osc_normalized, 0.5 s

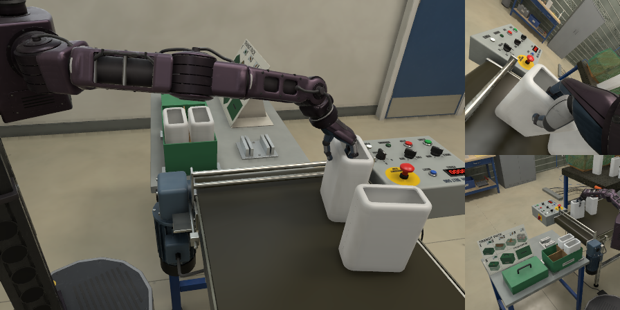R 618 -507 152, 0 0 -100, 80 -60 0, 17, tips 13 27 103, 17 55 105, 3 57 105, -10 58 102, -23 60 92. Base. Camera -29 -946 621, 50 68 -54, 82 -58 3

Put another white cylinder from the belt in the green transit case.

[0.000, 0.000, 0.000, 0.000, 0.000, 0.000, 0.57, -0.010, -0.083, 0.026, 0.000, 0.013, 0.012, 0.000, -0.022, 0.009, 0.000, -0.063, 0.000, -0.001, -0.062, 0.000, 0.000, 0.000, 0.000]
